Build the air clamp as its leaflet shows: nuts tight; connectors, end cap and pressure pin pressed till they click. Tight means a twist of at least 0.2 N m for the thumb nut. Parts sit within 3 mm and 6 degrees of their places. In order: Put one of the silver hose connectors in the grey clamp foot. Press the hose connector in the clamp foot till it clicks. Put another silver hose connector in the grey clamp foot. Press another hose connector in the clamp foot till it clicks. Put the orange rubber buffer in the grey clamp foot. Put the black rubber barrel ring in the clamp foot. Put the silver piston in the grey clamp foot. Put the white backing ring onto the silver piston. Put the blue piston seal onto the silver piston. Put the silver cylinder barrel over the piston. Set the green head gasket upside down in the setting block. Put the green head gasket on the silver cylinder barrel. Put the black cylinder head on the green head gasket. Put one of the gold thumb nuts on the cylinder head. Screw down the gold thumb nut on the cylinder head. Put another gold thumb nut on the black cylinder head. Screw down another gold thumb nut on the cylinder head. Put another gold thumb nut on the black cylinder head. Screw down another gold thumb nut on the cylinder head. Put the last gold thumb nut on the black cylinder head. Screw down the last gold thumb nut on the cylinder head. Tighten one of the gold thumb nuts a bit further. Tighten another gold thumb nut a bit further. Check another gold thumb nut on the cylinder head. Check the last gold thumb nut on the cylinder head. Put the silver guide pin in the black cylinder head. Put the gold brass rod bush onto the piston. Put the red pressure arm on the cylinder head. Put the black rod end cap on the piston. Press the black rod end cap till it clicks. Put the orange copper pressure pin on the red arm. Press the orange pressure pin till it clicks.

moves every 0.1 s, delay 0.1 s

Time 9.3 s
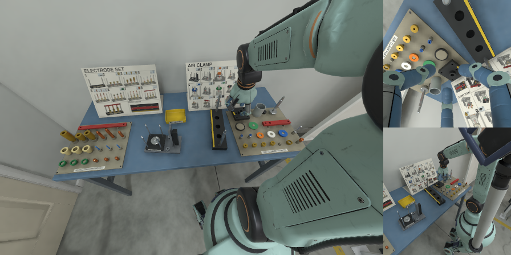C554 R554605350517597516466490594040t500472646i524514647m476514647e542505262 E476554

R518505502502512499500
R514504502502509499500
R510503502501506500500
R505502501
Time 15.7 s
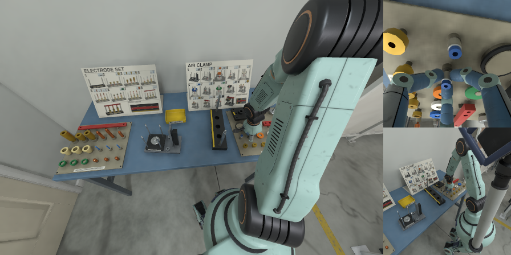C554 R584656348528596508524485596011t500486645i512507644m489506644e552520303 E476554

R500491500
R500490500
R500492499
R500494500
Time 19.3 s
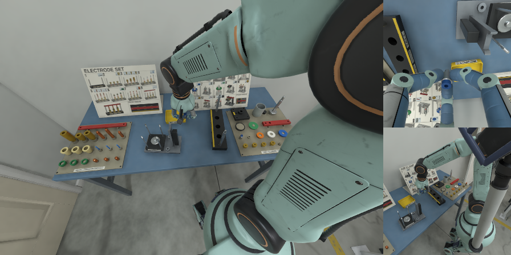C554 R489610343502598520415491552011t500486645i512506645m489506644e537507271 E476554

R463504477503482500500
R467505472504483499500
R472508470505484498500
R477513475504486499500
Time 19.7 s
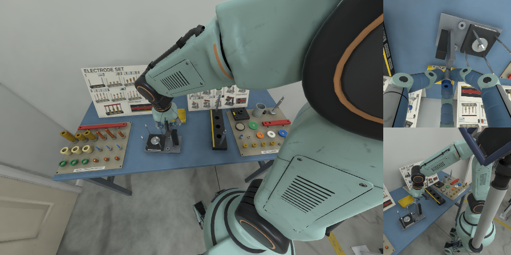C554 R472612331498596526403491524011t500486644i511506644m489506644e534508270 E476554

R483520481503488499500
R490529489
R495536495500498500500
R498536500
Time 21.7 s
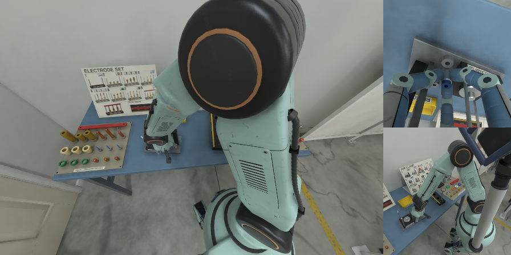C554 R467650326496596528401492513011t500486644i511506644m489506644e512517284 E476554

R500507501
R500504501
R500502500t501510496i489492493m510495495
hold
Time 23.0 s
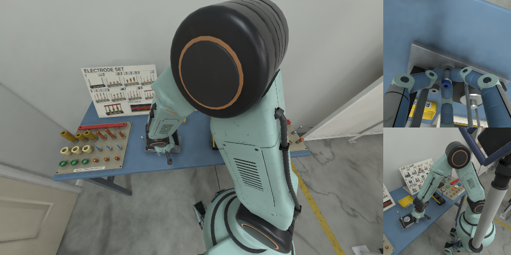C554 R467653326496596528401492513011t500486645i511507644m489506644e510519286 E476554

R500502499
R500502500t501510495
hold
hold
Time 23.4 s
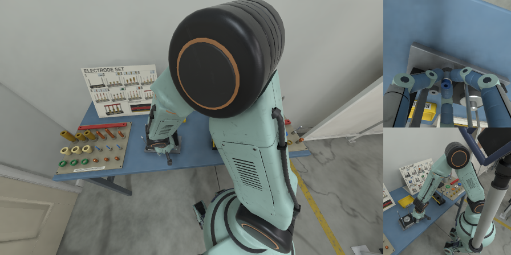C554 R467654326496596528401492513011t500486645i511507644m488506644e509520286 E476554

hold
R500501500
R500501501
R500501501
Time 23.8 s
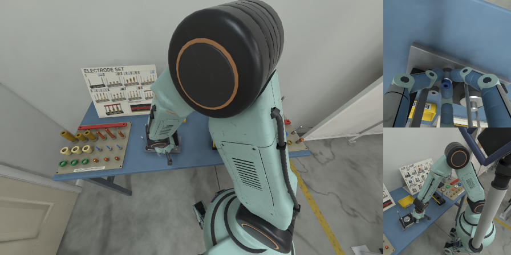C554 R467654326496596528401492513011t500486645i511507644m488506644e509520286 E476554

R500502501
R499502501
R499502501
hold
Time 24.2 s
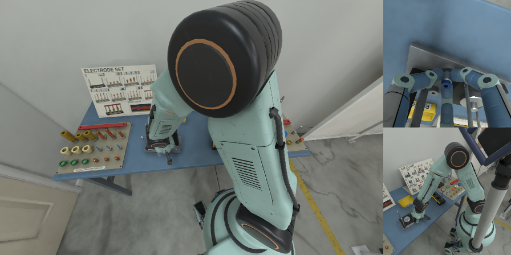C554 R467654326496596528401492513011t500486645i511506644m489506644e509520287 E476554

R500503501
R500504501
hold
hold
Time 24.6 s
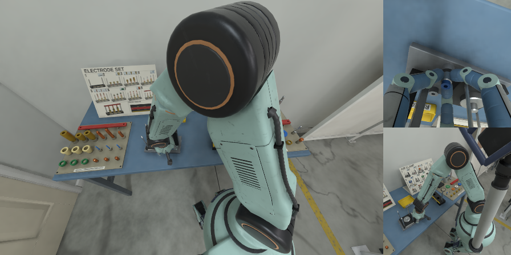C554 R467655326496596528401492513011t500486645i511506644m488506644e509520287 E476554

R499503501
R499503502
R499503502
hold
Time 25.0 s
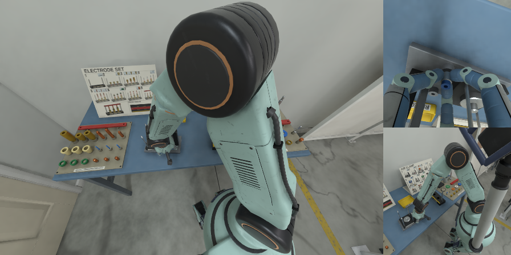C554 R467655326496596528401492513011t500486645i511506644m488506644e508520287 E476554

R499504501
hold
R499505502
Rt501510495i490492494
R499505502
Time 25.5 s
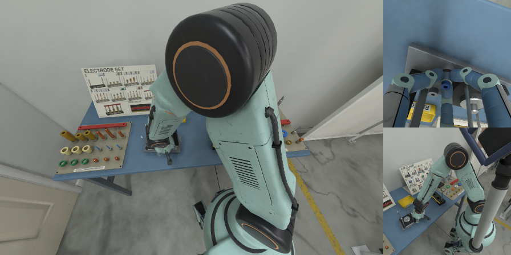C554 R466655326496596528401492513010t500486645i511506644m488506644e508521287 E476554

R500505502
hold
hold
R499505502t501512493i488491492m513493492
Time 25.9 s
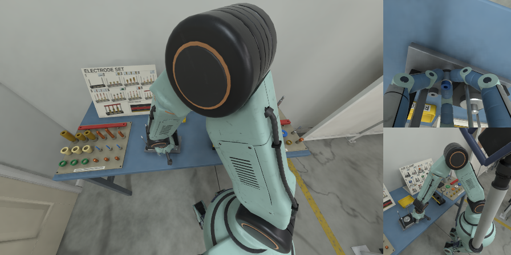C554 R466655327496596528401492513010t500486645i511506644m488506644e508521287 E476554

R499506502t501517490i482488488m519489487
Rt501517490i481487487
R499506502t501517490
R499507502t501517490
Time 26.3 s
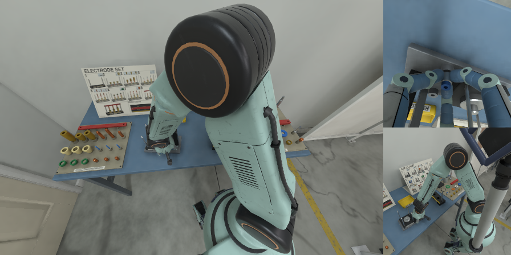C554 R466656327496596528401492513010t500486644i511506643m489506644e508521288 E476554

R499507502t500516491i480488487m520489486
R499507502
R499508502
hold
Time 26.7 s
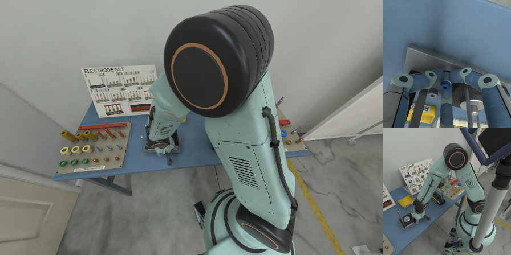C554 R466656327496596528401492513009t500486644i510506642m488505644e507521288 E476554

hold
R499504501t500513494i486491492m516492491
R500502501t500504498i495497498m506497497
R500501501t500499500i501500500m499500500
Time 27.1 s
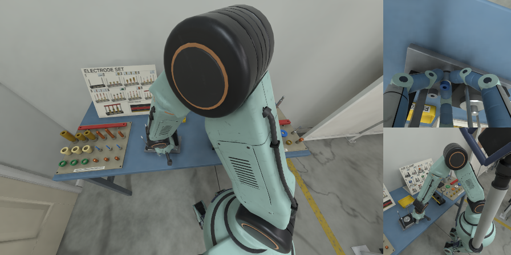C554 R466656326496596528401492513010t500485645i509506642m488505644e507521288 E476554

R499500501t500498500i502501500m498501500
R499497501
R499493501
R499488501
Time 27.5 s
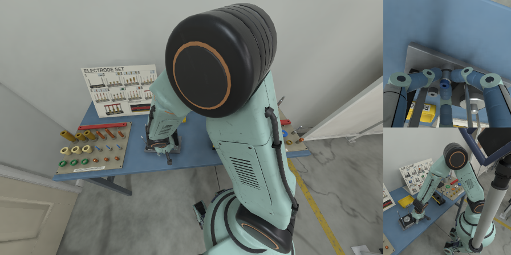C554 R466655326496596528401492513015t500482645i512507643m486506644e508521287 E476554

R500486502t500501499
R500487502
R499490501
R499494500t500498501i503502502m497503501
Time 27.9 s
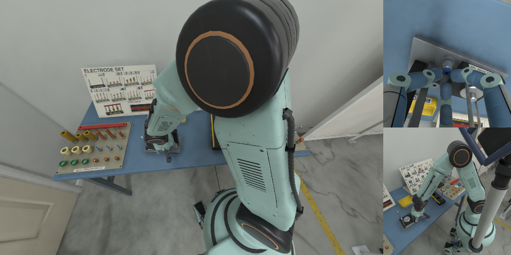C554 R466649327496596528401492513015t500483644i512507643m486506644e512518285 E476554

Rt500496502i505503503m496504502
Rt500496502i506503503
Rt500497501m498503501
Rt500503501i499499502m503499501
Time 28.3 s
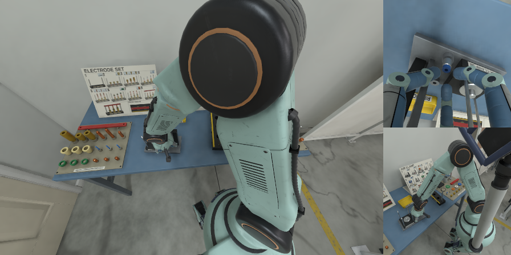C554 R466648327496596528401492513024t500480646i517510646m482509646e513517284 E476554

R501501501501503503500i498498501
R502501501503505505500t500505500i496498500m504498500
R502501500503505505500t500505500i495497500m505497500
R501502499502504505500t500505500i495497500m505498500
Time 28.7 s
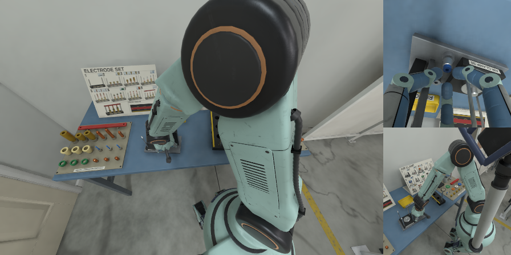C554 R467649327493595531402487517017t500484647i515509647m486508647e513517284 E476554

Rt500505500i495497500m504498500
R500502500t500505500i495497500m505497500
Rt500505500i495497500m505497500
Rt500505500i499499500m505497500
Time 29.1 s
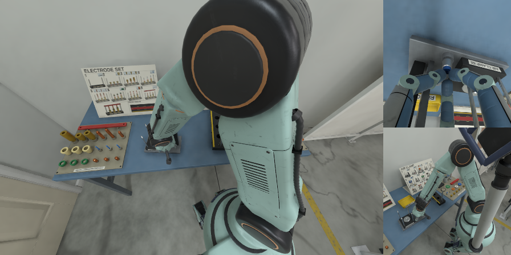C554 R467649327490594532403483520005t500490647i509506647m491505647e513517284 E476554

Rt500501499i498498499
Rt500507496i491494494m507496495
Rt500512493i483489489m514492489
R501501500t500517490i478486484m518489485
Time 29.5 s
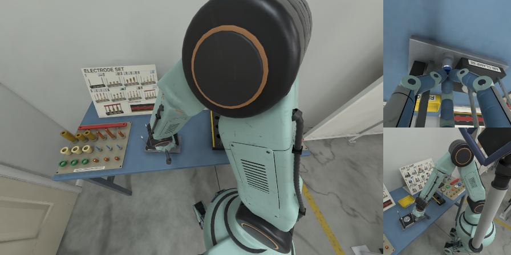C554 R467649327490594532403483520001t500491647i508506647m495503646e513517284 E476554

R501502500t500514492i481488487m514492490
R501503501t500509495i488491492m507495495
R500504501t500508496i489491493m506496496
R500505500t500509495i488490491m508495494
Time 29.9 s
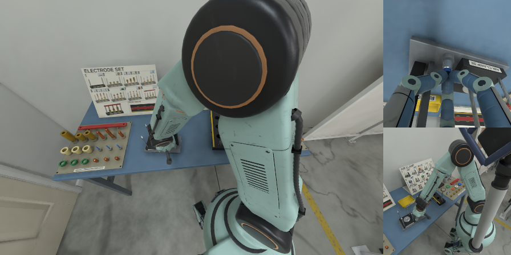C554 R467650327490594532403483519000t500492646i507508647m496503645e513517284 E476554

R500505500t500511494i486488490m511493493
R500506500t500512493i484487488m513492491
R500507500t500514493i482486487m514491490
R500508501t500515492i481484485m516490488
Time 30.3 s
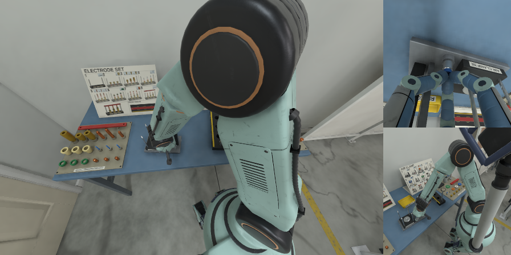C554 R467650327490594533403483519000t500493645i506509647m496503645e513517285 E476554

R500509501
R500510502
R500510502
hold
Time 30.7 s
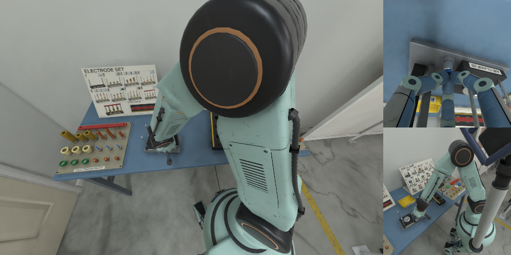C554 R467651327490594533403483519000t500494645i506510647m497504644e512517285 E476554

hold
R500507503
R499504503
R499502502
R499500502i481483485
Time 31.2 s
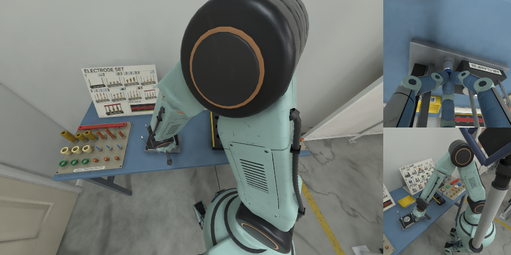C554 R467650327490594532403483519000t500494645i506509647m497504644e513517285 E476554

R499499502
hold
hold
R500501501i481485485
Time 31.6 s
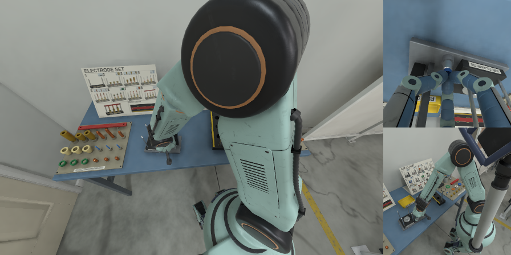C554 R467650327490594532403483520000t500493646i506508647m497503644e513517284 E476554

R500502500t500507494i488489490m508494493
R500504499t500494499i502497497m494502500
R500506498t500485500i513503499m484508502
R501508498t500485502i514504501m484509503
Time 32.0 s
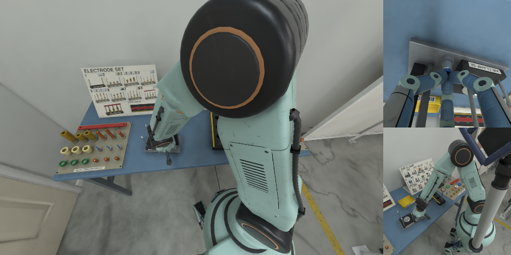C554 R467650327490594532403483520000t500491645i507508646m495503644e513517284 E476554

R501509499t500483504i513505502
R500507500t500494501i506503501
R500506500t500499500i502501500
R500505499t500502500
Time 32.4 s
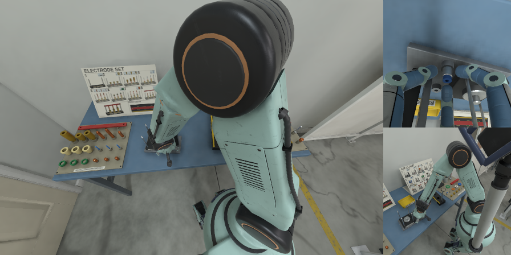C554 R467654326490594532403483520032t500475647i521512647m480511647e510519286 E476554

R500503500
R500501500
hold
hold
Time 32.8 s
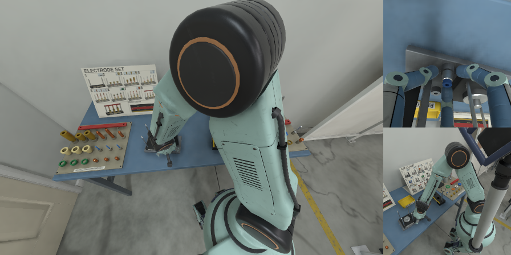C554 R467655326490594532403483520031t500477647i521512646m480512647e510519286 E476554

Rt500505500i496498500m505498500
hold
Rt500505500i496498500m505497500
Rt500505500i496498500m505497500
Rt500505500i496498500m504497500
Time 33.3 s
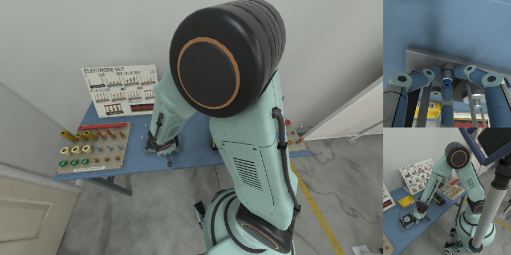C554 R467655326490594532403483520022t500482647i517510646m484510647e510519286 E476554

Rt500505500i496498500m505497500
Rt500505500i496497500m501499500
Rt500500499i496497500
R500501500t500503498i498498498m505497497
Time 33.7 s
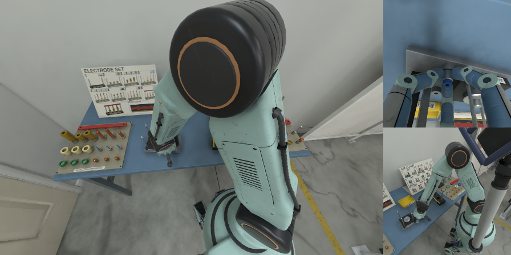C554 R467655326490594532403483520014t500486647i513508647m486508648e510519286 E476554

Rt500507497i494496496m510494495
Rt500508497i493496496m511494495
Rm510494495
hold
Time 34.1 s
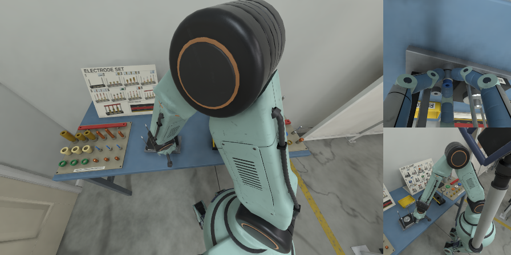C554 R467655326490594532403483520012t500487647i513508646m488507647e510520286 E476554

Ri492495496m509494495
R500499500
R500498500
R500498500
R500497500t500507496i491495495m510494494
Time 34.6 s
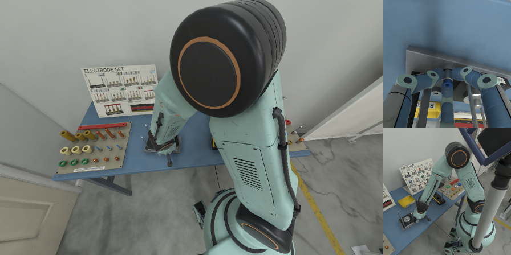C554 R467655326490594532403483520012t500487647i513508646m488507647e510519286 E476554

Rt500508496i490494495m511493494
Rt500509496i489494494m512492494
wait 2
R500499500t500505498i494497497m506496497
R500500500t500500499i499500500m500500499
R500500500t500498500i502501500m498501500
Rt500496500i504502500m496502500
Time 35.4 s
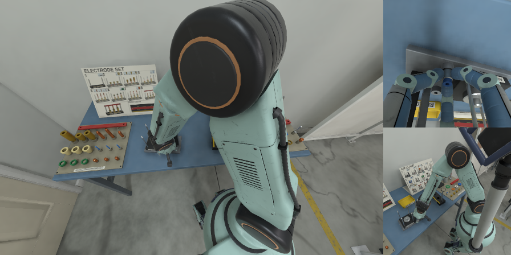C554 R467655326490594532403483520014t500485647i514508647m487507647e510519286 E476554

Rt500490499i509505499m490506499
Ri507505500m492505499
Rt500494500i504503500
R500499500t500499500m498501500
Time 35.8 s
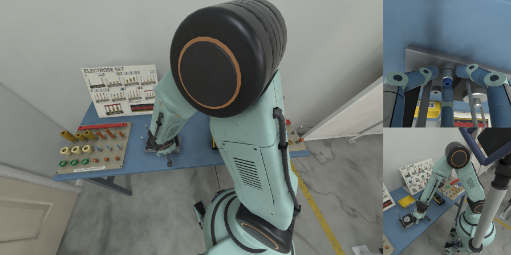C554 R467655326490594532403483520032t500476646i521512646m480512647e510519286 E476554

R500494500
R500486500
R501478498
R501471498
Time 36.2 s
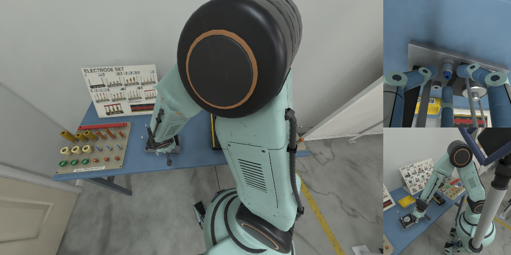C554 R467649326490594532403483519033t500476646i521512646m479512647e514516283 E476554

R502462499
R502455501
R501453501
R499451500
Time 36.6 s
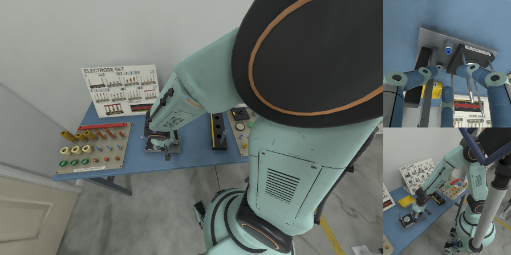C554 R468630326490594533403483519033t500476646i521512646m479512647e527510274 E476554

R500455500
R502461502500502500500
R505472506498508500500
R509483510496515500500
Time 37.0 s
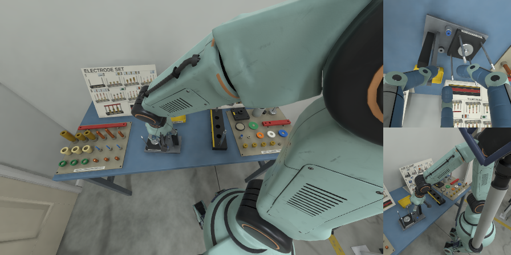C554 R468614326490594532404483522033t500476646i521512646m479512647e535507269 E476554

R513491513495518500500
R515494514496519500500
R516496514496519500500
R517497513496519500500
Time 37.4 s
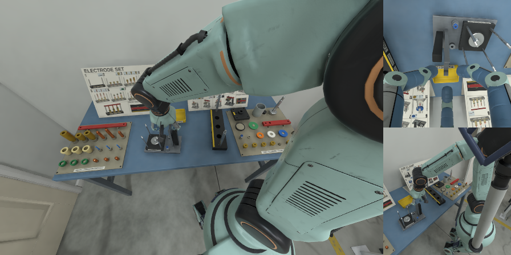C554 R474610332498596527414485548033t500476646i521512646m479512647e536507269 E476554

R516498514496519500500
R516498514495519500500
R517498513495518500500
R518498513496518499500
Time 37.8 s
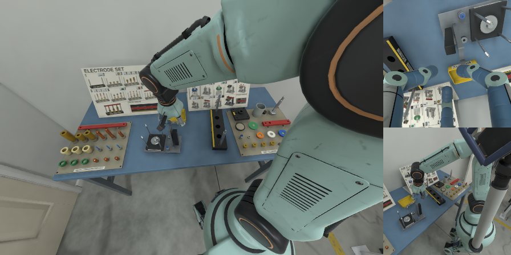C554 R483609338505598518434489574033t500476646i521512646m479512647e535508272 E476554

R520499512498519499500
R522499512499519500500
R525499510500519500500
R527499508500519500500
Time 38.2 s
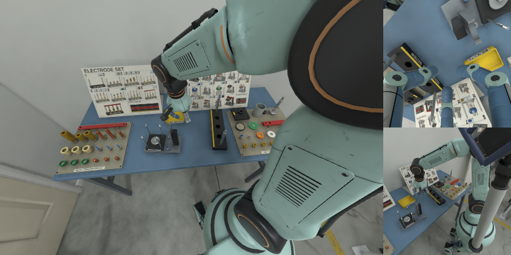C554 R491609343509599514454492589033t500476646i521512646m479512647e535508274 E476554

R528500507500519499500
R527501508500519499500
R526501508501519499500
R526501508501519499500
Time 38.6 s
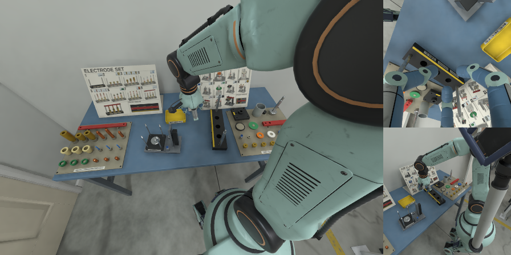C554 R503609346513599511482492598033t500476646i521512646m479512647e536508274 E476554

R526501508500519500500
R527501509500519500500
R527500509500519499500
R526500508500519499500
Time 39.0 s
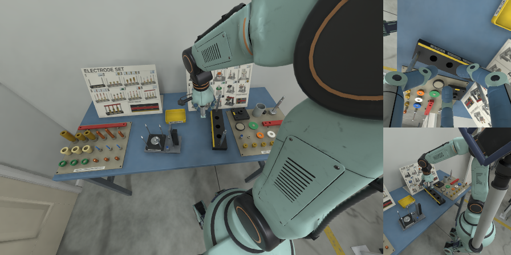C554 R515609350516599506511492599033t500476646i521512646m479512647e537508275 E476554

R525500508500519500500
R525500507500519500500
R526500508500519499500
R526501508501519499500
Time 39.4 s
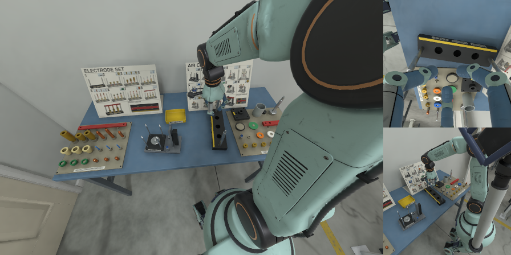C554 R527609353517599501540492592033t500476646i521512646m479512647e538509277 E476554

R526501508501519499500
R527501507500519499500
R526504506499519499500
R524508505499519499500
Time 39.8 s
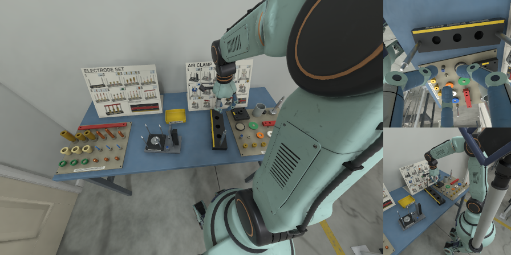C554 R538610356517598496564492576033t500476646i521512646m479512647e539509281 E476554

R523512503499518498500
R522515500499518497500
R521516498499518496500
R521518497498519497500
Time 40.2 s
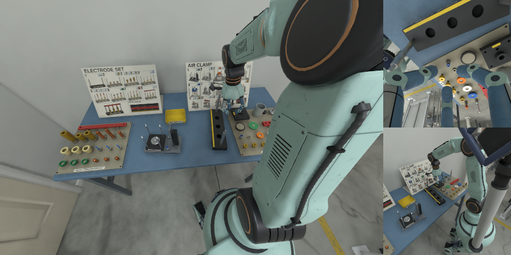C554 R548615357518598489583491555033t500476646i521512646m479512647e541511287 E476554

R521519497498519497500
R521519497498519497500
R520518498498518497500
R520517498498517497500
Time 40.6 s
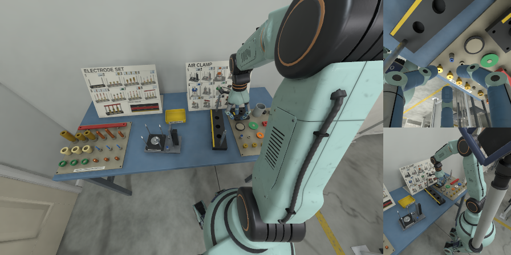C554 R559624355517596480596488526033t500476646i521512646m479512647e543515296 E476554

R518517499498516497500
R517518499499515497500
R514519498499512498500
R511521495499509499500
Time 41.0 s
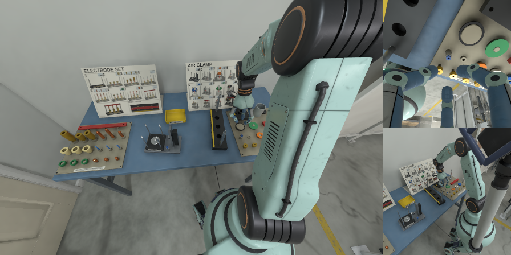C554 R565631355516595474599485507033t500476646i521512646m479512647e546518301 E476554

R508523493500507499500
R506522493500505500500
R505520493500503500500
R504519493500502500500
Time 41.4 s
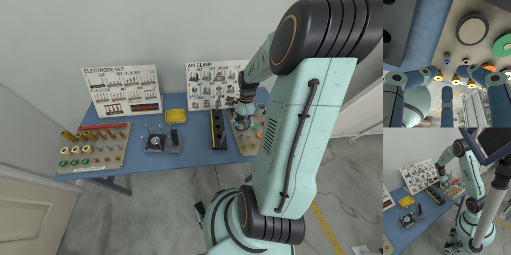C554 R569641352514595472599485497033t500476646i521512646m479512647e548522306 E476554

R503516494500502500500
R502513495501502500500
R501510496501502500500
R500507498
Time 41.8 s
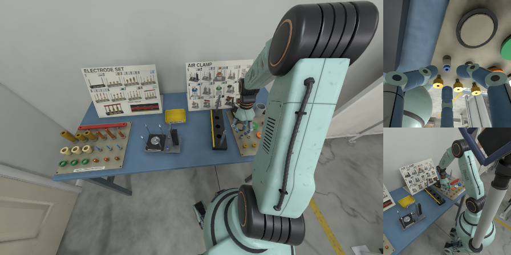C554 R570648349513595472599485494033t500476646i521512646m479512647e549524309 E476554

hold
hold
hold
R500502499
R501505498
